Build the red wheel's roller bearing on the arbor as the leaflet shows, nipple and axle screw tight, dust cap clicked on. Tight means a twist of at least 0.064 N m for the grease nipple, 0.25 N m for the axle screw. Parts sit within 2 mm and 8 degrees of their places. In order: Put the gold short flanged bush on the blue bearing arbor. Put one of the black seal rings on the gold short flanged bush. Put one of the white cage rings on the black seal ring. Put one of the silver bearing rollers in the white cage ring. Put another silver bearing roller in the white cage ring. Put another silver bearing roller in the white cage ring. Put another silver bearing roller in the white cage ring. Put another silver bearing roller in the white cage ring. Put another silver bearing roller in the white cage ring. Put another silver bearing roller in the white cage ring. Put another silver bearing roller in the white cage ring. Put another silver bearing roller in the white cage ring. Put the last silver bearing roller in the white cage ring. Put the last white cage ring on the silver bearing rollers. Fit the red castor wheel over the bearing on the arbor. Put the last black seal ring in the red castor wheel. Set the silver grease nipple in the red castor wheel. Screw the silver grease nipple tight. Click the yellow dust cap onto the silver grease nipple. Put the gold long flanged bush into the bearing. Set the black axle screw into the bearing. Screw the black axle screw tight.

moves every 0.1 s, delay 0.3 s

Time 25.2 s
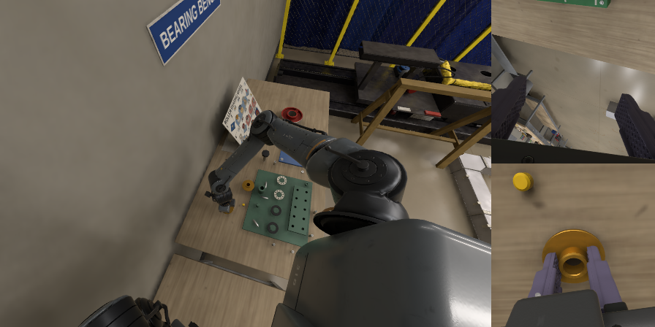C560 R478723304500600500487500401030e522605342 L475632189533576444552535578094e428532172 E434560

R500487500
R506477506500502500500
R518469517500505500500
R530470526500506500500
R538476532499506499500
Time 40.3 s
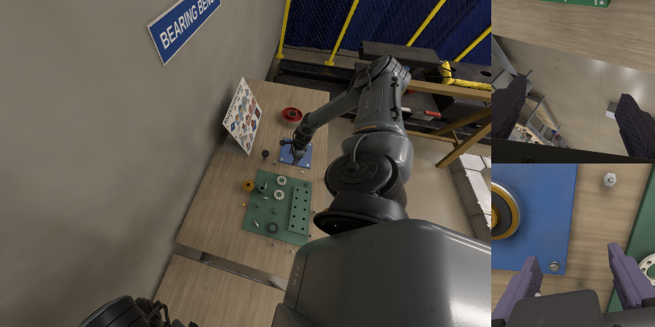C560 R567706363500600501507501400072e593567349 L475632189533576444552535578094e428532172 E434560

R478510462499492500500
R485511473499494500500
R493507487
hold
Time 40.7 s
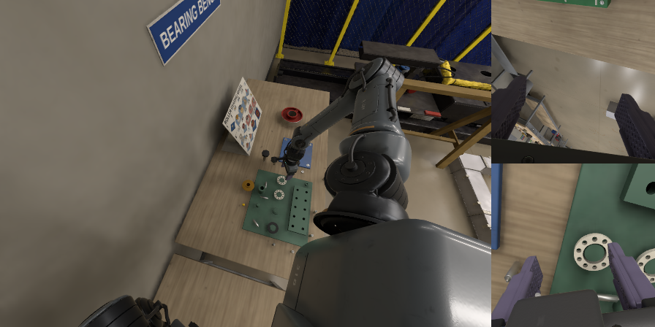C560 R552707350500600500521500402072e586569357 L472630194534576444551535579094e425531177 E434560

hold
hold
R500506500
R500513500500500501500
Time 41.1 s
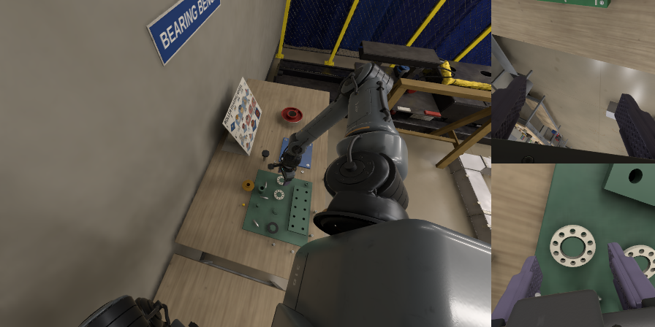C560 R555710343500600500521500402072e588573351 L475632189533576444552535578094e428532172 E434560

R500515500
R500514500
R500511500
R500508500
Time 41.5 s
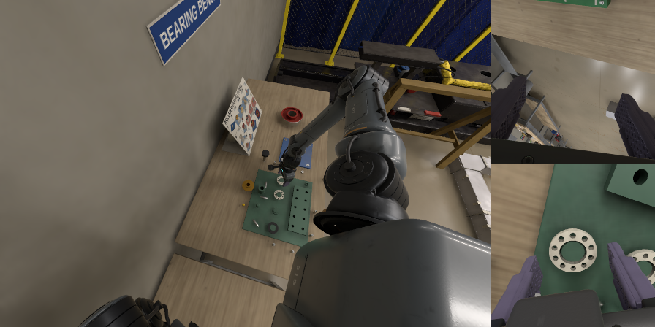C560 R555715343500600500521500402072e586576352 L475632189533576444552535578094e428532172 E434560

R500504501
R500501500
hold
hold
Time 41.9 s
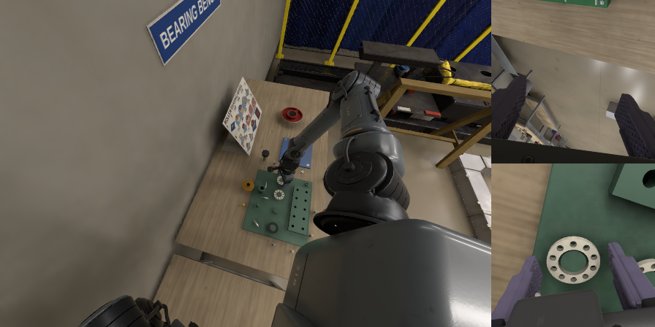C560 R551717349500600500522500402072e580577358 L472630194534576444551535579094e425531177 E434560

R500500500500500500460
R500500500500500500460
R500500500500500500460
R500500500500500500460
R500500500500500500460
R500500500500500500490
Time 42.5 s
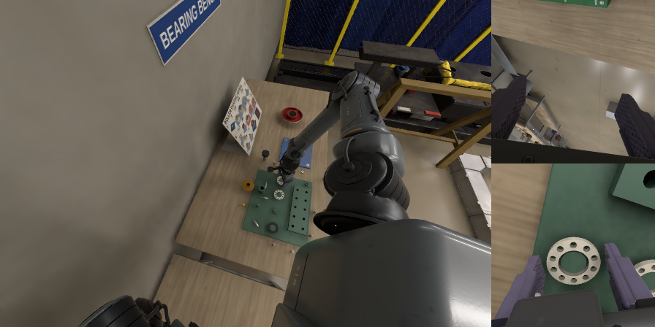C560 R555718343500600500521500402055e584578353 L475632189533576444552535578094e428532172 E434560

R500499500500500500490
R500493500500500500490
R501485502
R508480514
R515479527
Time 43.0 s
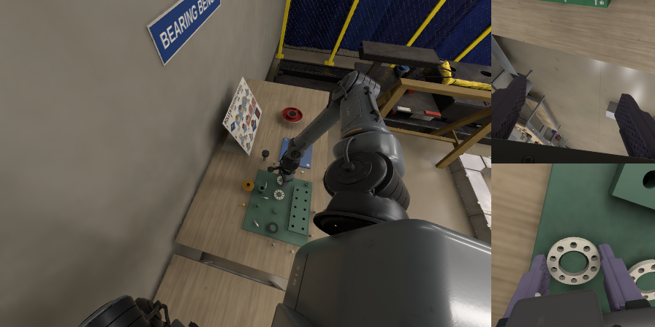C560 R555717343500600500521500402054e584577352 L475632189533576444552535578094e428532172 E434560

R522483538
R526487544e514487494 Le500499500
R527491546e511492495
R527494546
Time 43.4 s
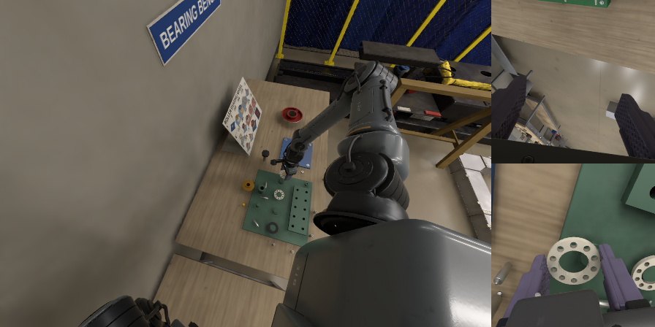C560 R559706362500600500522500402054e587568356 L472630194534576445551535579094e425531177 E434560

R528496546
R527497547
R526500547
R525504544501501500500
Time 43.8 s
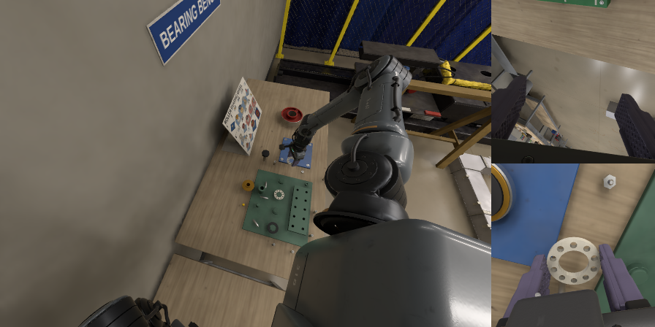C560 R573705374500600499521500402054e593567349 L475632189533576444552535578094e428532172 E434560

R520511534
R513515522
R506511510
hold
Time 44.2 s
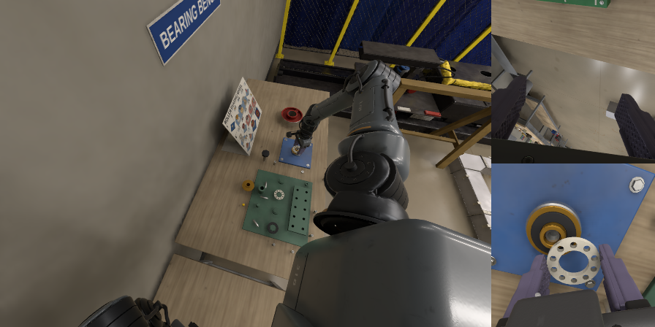C560 R585708393499600500520500402054e588573351 L475632189533576444552535578094e428532172 E434560

hold
hold
R499503501
R500505501
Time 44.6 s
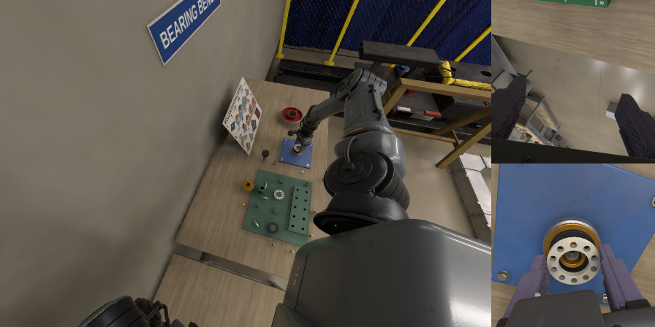C560 R582708401500600500521500402054e582574358 L472630194534576444551535579094e425531177 E434560

R500506500
R500506500
R500507500
R500507500
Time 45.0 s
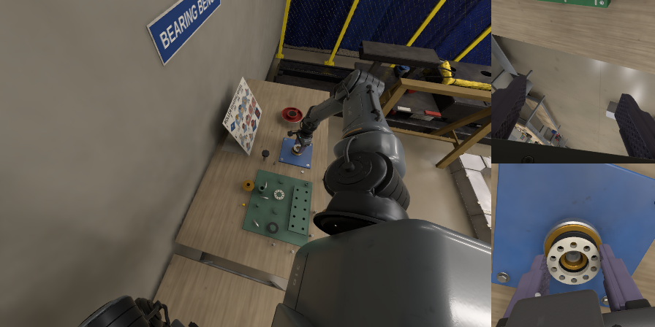C560 R585712395499600500521500402054e585577352 L475632189533576444552535578094e428532172 E434560

hold
R500501500
hold
hold
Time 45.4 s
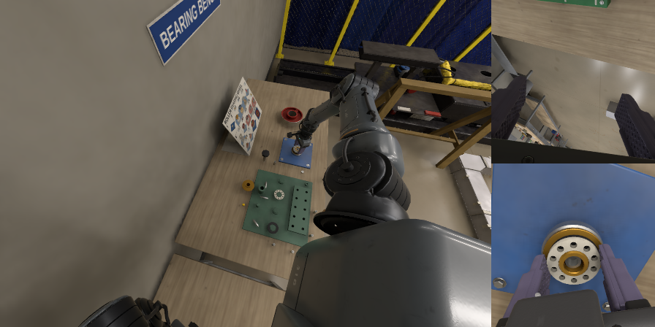C560 R585714395499600500520500402054e583580352 L475632189533576444552535578094e428532172 E434560

R500501500500500500518
hold
hold
hold
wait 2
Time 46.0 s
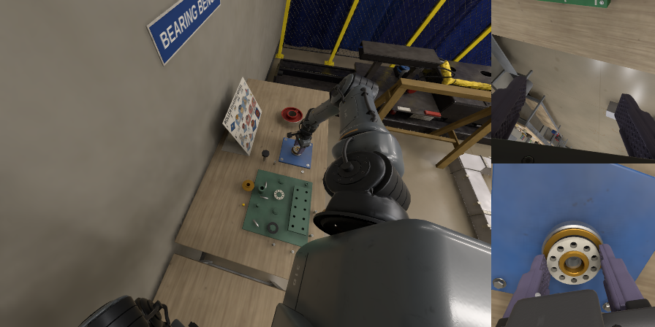C560 R585714395499600500520500402068e583580352 L475632189533576444552535578094e428532172 E434560

R499493500
R498482498
R488477493
R471480483
